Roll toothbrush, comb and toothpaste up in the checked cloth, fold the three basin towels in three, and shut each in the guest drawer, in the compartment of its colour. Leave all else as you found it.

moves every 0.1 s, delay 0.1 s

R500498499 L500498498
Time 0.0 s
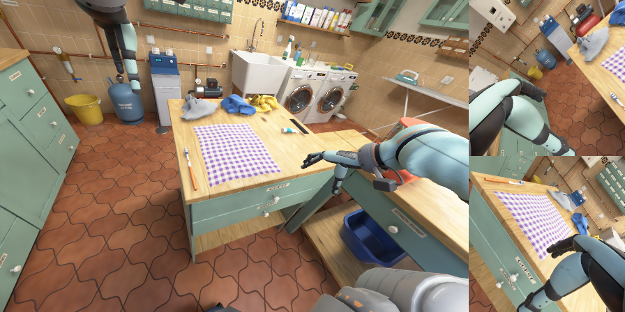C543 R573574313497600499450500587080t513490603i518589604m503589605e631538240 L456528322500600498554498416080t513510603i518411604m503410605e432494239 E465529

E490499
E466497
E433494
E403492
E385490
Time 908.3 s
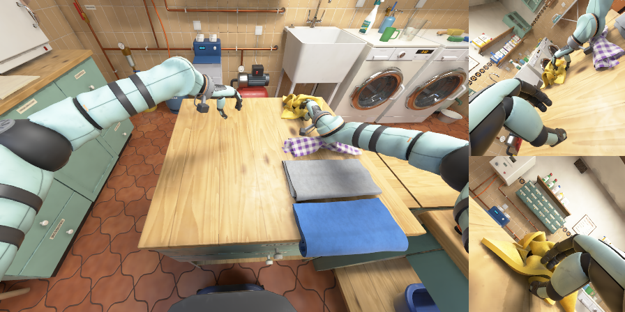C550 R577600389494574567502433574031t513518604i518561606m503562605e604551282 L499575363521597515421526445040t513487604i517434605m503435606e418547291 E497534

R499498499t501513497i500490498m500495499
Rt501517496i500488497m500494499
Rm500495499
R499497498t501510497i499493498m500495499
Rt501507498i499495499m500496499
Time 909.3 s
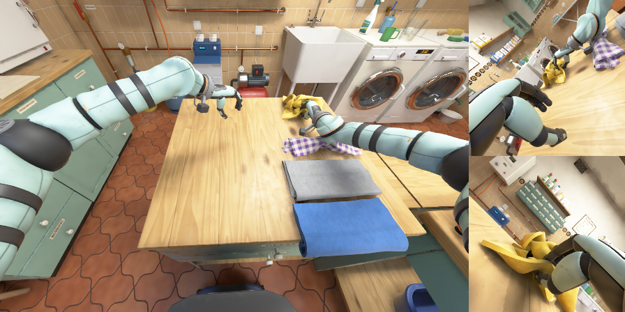C550 R577600389494574567502433574004t514533602i517548604m503552603e605551282 L499575363521597515421526445040t513487604i517434605m503435606e418547291 E497534

R499498498t501511496i500491497m500496499
hold
hold
R499497498t501512496i499491497m501496499
Rm501495499
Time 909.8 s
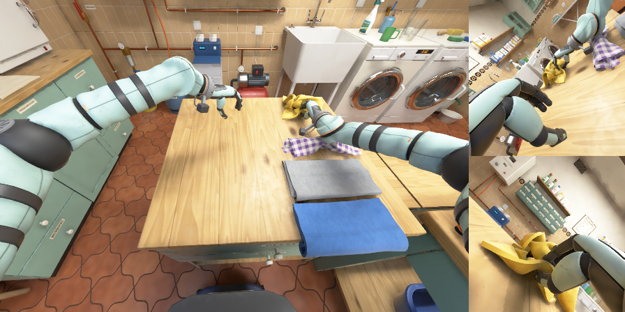C550 R577600389494574567502433574003t514533602i518548604m503550604e605551282 L499575363521597515421526445040t513487604i517434605m503435606e418547291 E497534

hold
R499498499t501513495i500490496
Ri500489496m500495498
hold
Rm500494498
hold
Rt500514495
hold
Rt500515494i498489496
R499497498
Rm500494498
hold
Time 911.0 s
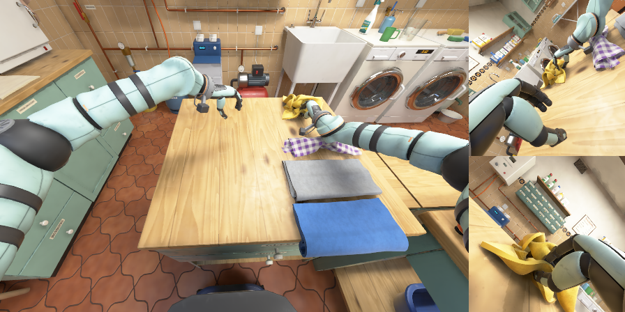C550 R577600389494574567502433574003t514533603i517547605m504550605e605551282 L499575363521597515421526445040t513487604i517434605m503435606e418547291 E497534

Ri500488495m500494498
hold
Rm500493497
Rt501516494
R498496498
R497493497
R497491496
R496491495
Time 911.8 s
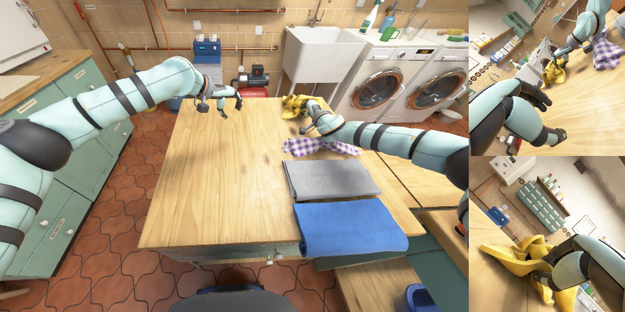C550 R576598388494574567502433574002t514533604i518547605m503549605e605550282 L499575363521597515421526445040t513487604i517434605m503435606e418547291 E497534

R496491495t501516493
R497491496
R495490496498500500500
R492486495495500500500
R490484494493500499500e493476504
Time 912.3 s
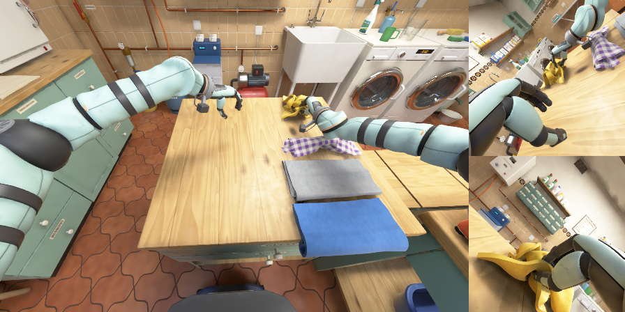C550 R574594386494575566502435576002t514533604i518547605m503549605e606546281 L499575363521597515421526445040t513487604i517434605m503435606e418547291 E497534

R490483493493500499500e491474504
R490482493493500500500
R490482494492500500500
R493487496493500499500i499488495
R496492498
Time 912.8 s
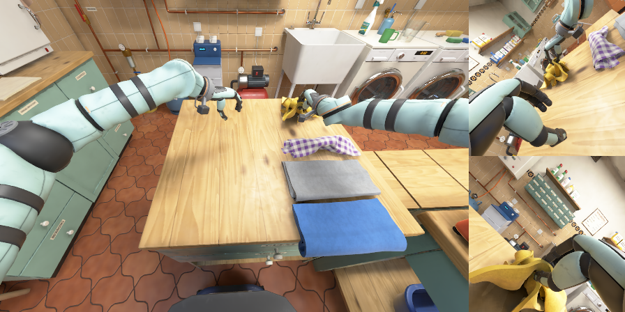C550 R569587384495583555502445584002t514533604i518547605m503549605e603534282 L499576364521597515421526445040t513487604i517434605m503435606e418547292 E497534

hold
hold
hold
hold
hold
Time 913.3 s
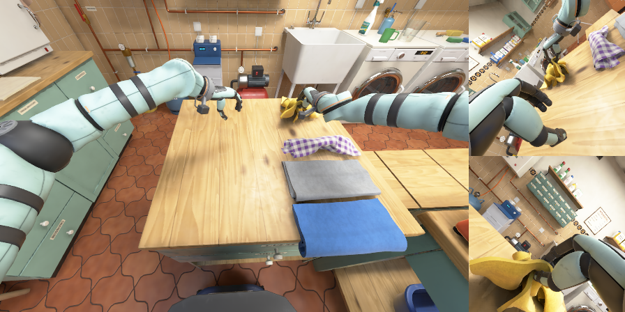C550 R568586383495584553502447585002t515533604i519547605m503549605e602531282 L499576364521597515421526445040t513487604i517434605m503435606e418547291 E497534

hold
R491491498499499500500 L492496498500499500500m500499500
R483483498497498500500 L484493497500497500500t500501500i500499500
R480479497497498499500 L481491496500495500500
R479479496497498499500 L480491496500495500500m500499500
